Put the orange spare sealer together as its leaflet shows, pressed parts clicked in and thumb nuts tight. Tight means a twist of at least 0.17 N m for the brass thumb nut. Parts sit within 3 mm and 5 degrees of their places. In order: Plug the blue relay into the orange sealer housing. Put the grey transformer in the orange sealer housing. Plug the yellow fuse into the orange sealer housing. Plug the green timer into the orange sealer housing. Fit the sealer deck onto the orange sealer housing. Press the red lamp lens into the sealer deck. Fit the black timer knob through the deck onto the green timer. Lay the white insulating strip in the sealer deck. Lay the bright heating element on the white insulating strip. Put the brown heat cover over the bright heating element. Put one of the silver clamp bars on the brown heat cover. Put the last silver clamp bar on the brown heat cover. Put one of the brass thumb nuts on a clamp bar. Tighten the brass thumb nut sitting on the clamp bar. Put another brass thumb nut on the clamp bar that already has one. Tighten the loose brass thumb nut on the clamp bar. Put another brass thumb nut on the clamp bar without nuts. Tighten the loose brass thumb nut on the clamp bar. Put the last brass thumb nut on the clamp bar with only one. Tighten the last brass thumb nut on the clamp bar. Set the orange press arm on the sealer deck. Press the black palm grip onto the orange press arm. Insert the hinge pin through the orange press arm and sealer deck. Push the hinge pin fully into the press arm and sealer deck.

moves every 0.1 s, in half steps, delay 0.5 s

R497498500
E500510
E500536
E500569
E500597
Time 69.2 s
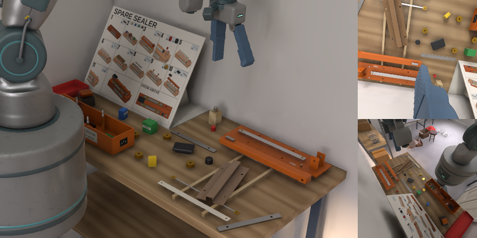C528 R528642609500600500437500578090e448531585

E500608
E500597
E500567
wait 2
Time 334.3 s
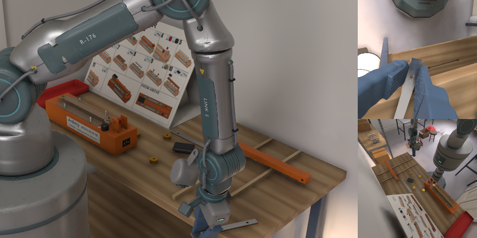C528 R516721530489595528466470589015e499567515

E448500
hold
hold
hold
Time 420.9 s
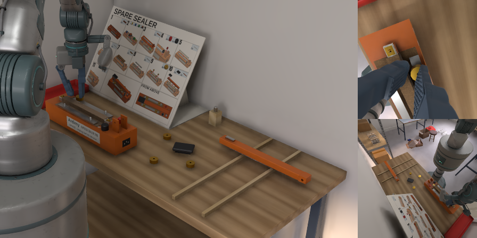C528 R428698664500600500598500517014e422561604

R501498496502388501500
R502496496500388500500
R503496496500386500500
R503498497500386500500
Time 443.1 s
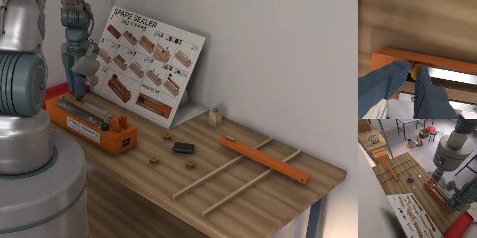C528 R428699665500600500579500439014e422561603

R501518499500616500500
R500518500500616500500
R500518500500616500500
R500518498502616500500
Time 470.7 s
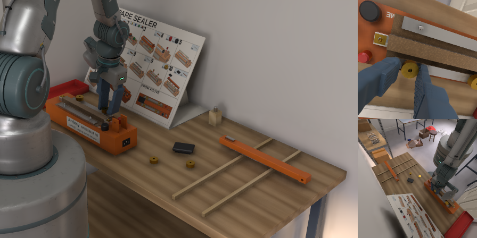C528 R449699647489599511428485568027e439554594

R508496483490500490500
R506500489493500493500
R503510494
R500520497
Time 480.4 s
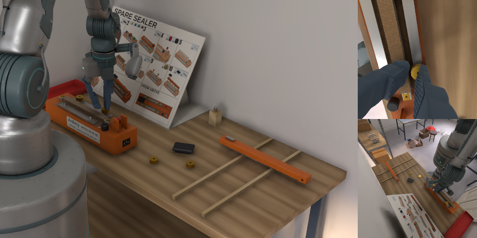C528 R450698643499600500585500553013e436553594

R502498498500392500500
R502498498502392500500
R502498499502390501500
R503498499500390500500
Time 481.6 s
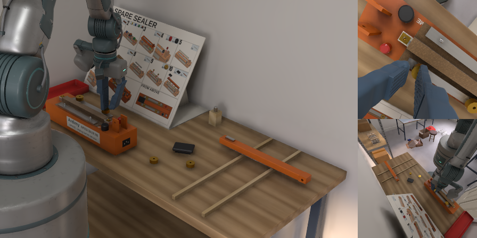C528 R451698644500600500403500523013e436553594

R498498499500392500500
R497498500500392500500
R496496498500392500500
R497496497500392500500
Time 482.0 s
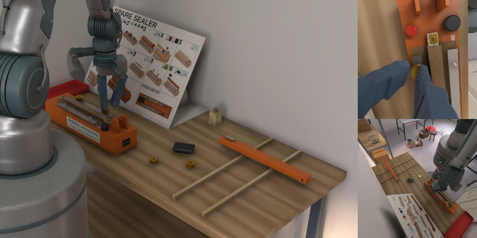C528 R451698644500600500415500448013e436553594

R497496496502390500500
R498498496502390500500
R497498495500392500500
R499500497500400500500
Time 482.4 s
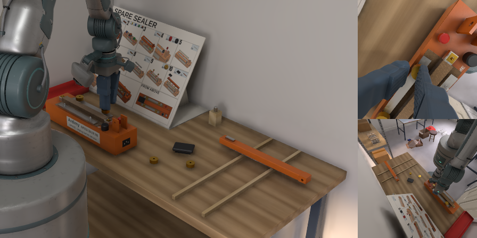C528 R450698645500600500476500403013e436553595

R500508497500434500500
R500516497501482499500
R500518497500542500500
R502518499500588500500
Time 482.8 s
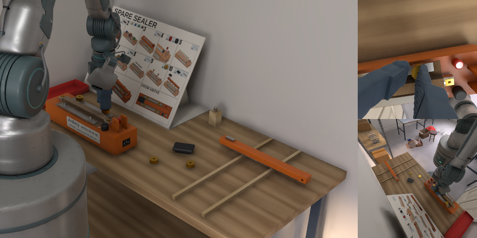C528 R450698644500600500552501414013e436553594

R503518497499610501500
R502518497500614500500
R502518496500616500500
R503518497500616500500
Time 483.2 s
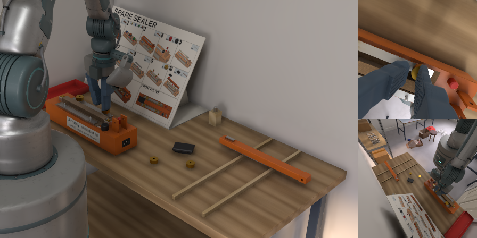C528 R450698644500600500579500439013e436554595

R502518496500616502500
R501518496500616502500
R500518496500616500500
R501518494500614500500
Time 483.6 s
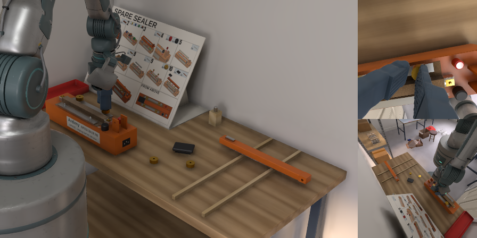C528 R450698645500600500513500401013e436554595

R500518494501614499500
R499518494501616498500
R499518493500616500500
R499518494500616500500
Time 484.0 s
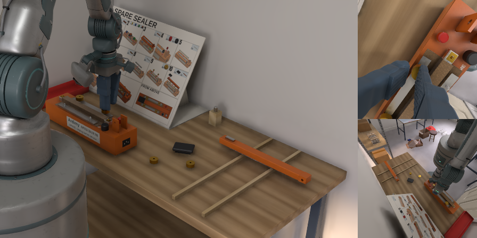C528 R451698645499600500445500416013e436554595

R498518494500614500500
R497518495500614500500
R498518495500616500500
R496518495500616500500
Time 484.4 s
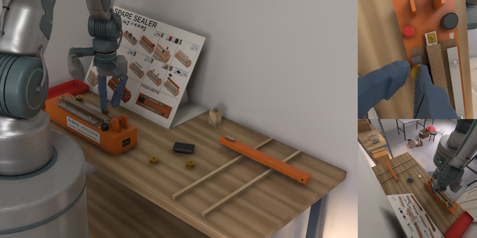C528 R451698644500600500402500482013e436554595

R496518496500616500500
R497518498498614499500
R497518497498614499500
R496518497500616500500
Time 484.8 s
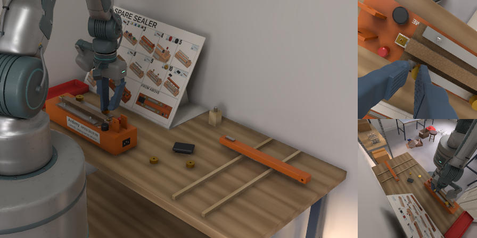C528 R451698643499600500425499566013e436554594

R496518498500616500500
R496518499500616500500
R497518499498614501500
R497518500498614501500
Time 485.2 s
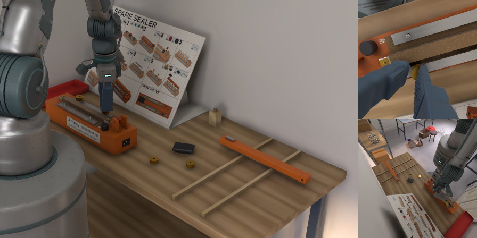C528 R450698643500600500486500599013e436554594

R498518499499616502500
R498518499500608500500
R499518498500570500500
R498518498500530500500
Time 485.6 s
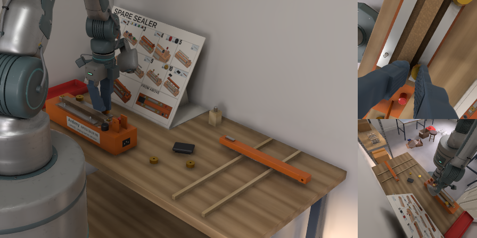C528 R450698643500600501570499572013e436554595

hold
hold
R500506496
R500496496500494502500
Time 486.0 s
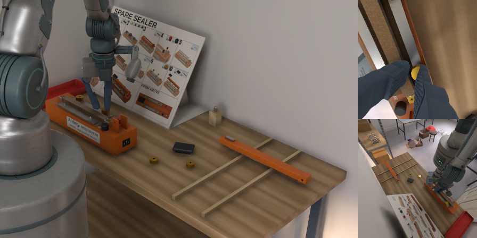C528 R450698644500600500599500511013e435554595

R500494496500456502500
R500494494500414500500
R501496492502392500500
R500496494502388501500
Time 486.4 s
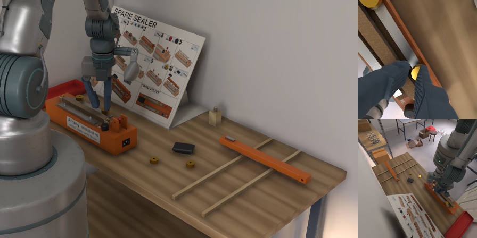C528 R450698644500600500600500498013e435554595

R500498496500388500500
R501498496501388498500
R502498496502388499500
R504496495500388500500
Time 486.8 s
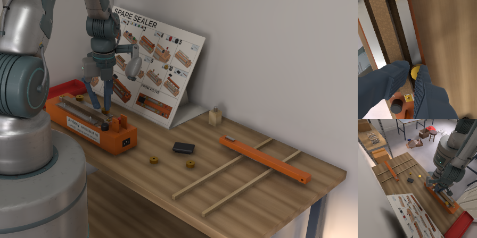C528 R450698644500600500593500538013e435553594

R503498497500386500500
R502498498500386500500
R502498498502388500500
R502498501502388501500
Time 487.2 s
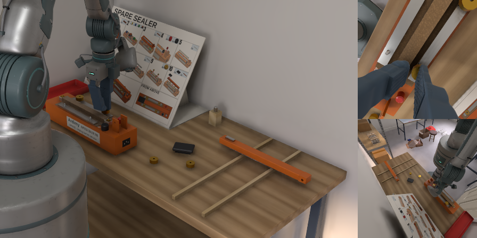C528 R450698643500600500528500596013e436553594

R503498499500388500500
R501498501500388500500
R500498500500388500500
R500498500500388500500
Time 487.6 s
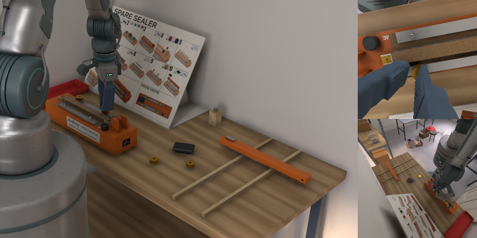C528 R451698643500600500458500591013e436553594

R500498500500388500500
R498498500500388500500
R498498500500388500500
R498498499500386500500
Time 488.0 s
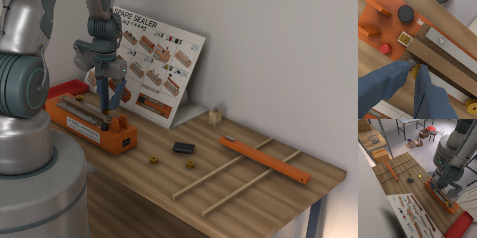C528 R451698644500600500405500533013e436553594

R498498499500386500500
R497498500500388500500
R497496499500388500500
R497496497502388499500
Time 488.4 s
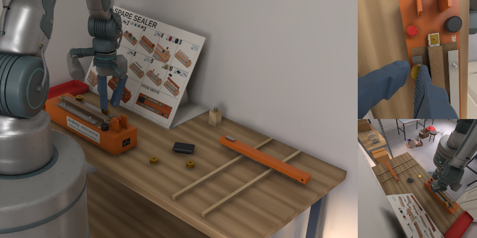C528 R451698644500600500416500446013e436553594

R497496496502388500500
R498498496500388500500
R498498498500388500500
R497500497500394500500
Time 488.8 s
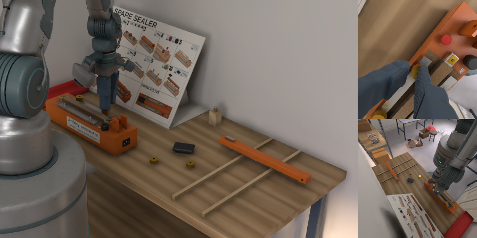C528 R450698645500600500482500402013e436554595

R498508496501432498500
R499516496501480499500
R500518497500542500500
R502518499498588501500
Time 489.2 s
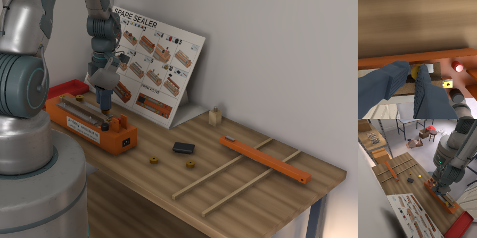C528 R450698645499600500558500419013e436553595

R501518499499610501500
R501518498500616500500
R502518496500616500500
R503518497502616500500
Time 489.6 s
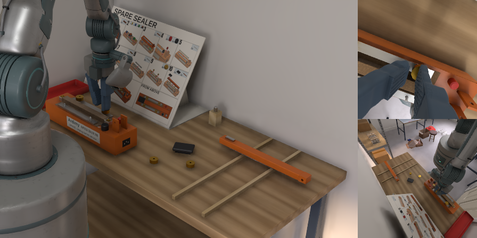C528 R450698645500600501573500432013e436554595

R502518496502616502500
R501518496500616502500
R500518496500616500500
R501518494500614500500
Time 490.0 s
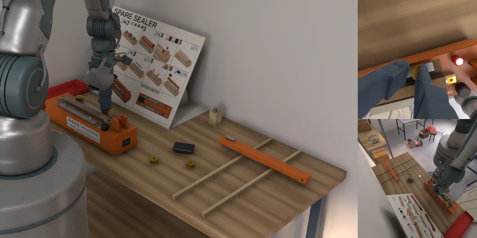C528 R450698645500600500513500401013e436554595

R500518494500614500500
R499518494500616500500
R499518493500616500500
R499518494500616500500
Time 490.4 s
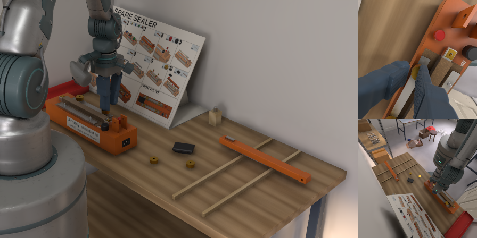C528 R451698645500600500437500422013e436554595

R498518494500616500500
R497518495500616500500
R498518495500614500500
R496518495500614500500
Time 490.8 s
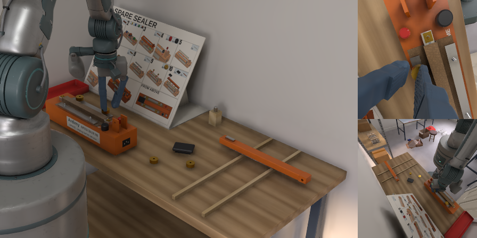C528 R451698644500600500400500502013e437554595

R496518496499616499500
R496518495498616499500
R497518497500614500500
R496518497500614500500
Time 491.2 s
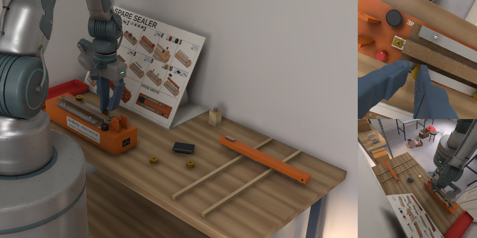C528 R451698643499600500432499574013e437554595

R496518498498616500500
R498518499498616501500
R497518499500616500500
R497518500500616500500
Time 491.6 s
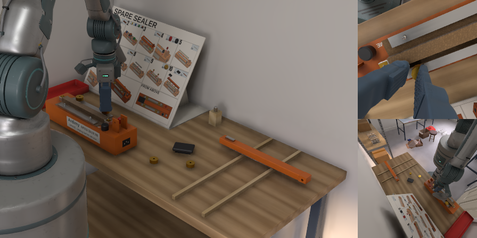C528 R450698643500600501506499600013e436553594

R498518499499616502500
R498518499499608502500
R499518498500570500500
R500518498500528500500
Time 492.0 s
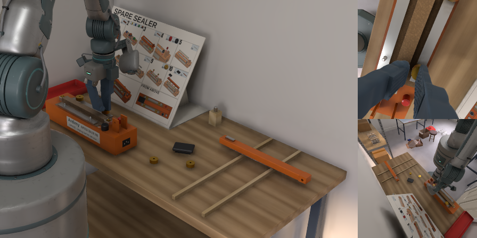C528 R450698643500600500577500564013e436554595

R500518496
hold
R500516496
R500506496
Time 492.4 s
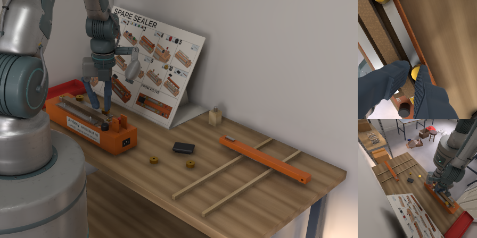C528 R450698644500600500600500501013e435554595

R500496496500494500500
R500494494500458500500
R500494494500416500500
R501496494500392500500
R502496494502388501500
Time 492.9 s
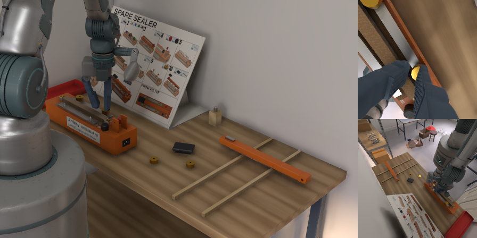C528 R450698644500600500600500499013e435554595

R500496496502388501500
R501498496500388500500
R502498496500386500500
R503498496500388500500
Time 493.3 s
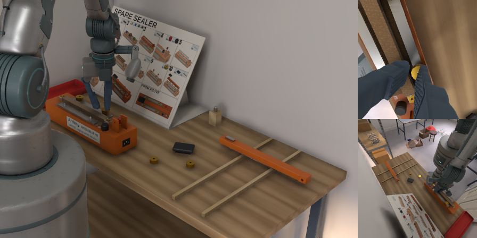C528 R450698644500600500593500538013e435553594

R503498497502388499500
R504498498502388500500
R502498498500388500500
R503498499500388500500
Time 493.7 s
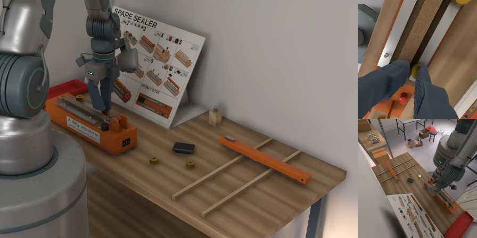C528 R450698643500600500537500593013e436553594

R500498500500386500500
R501498501500388500500
R501498502500388500500
R500498500500388500500
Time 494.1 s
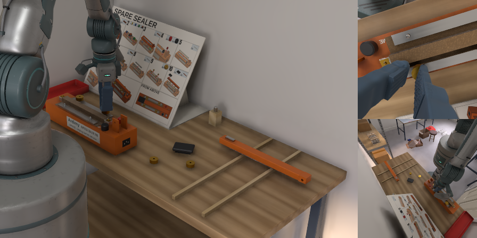C528 R451698643500600500458500591013e436553594

R500496500500388500500
R498496500500388500500
R498498500500386500500
R498498499500386500500
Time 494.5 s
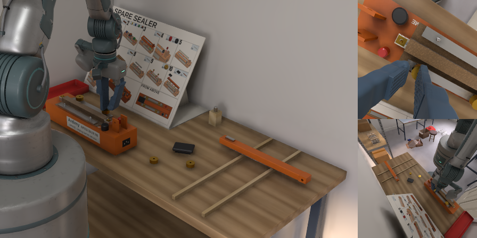C528 R451698644500600500405500533013e436553594

R498498499500388500500
R497498500500388500500
R496498498500388500500
R497498497500388500500
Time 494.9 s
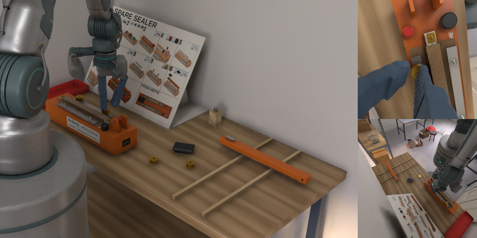C528 R451698644500600500411500454013e436553594

R497498496500388500500
R498498498500388500500
R497498497500388500500
R498498495500394500500
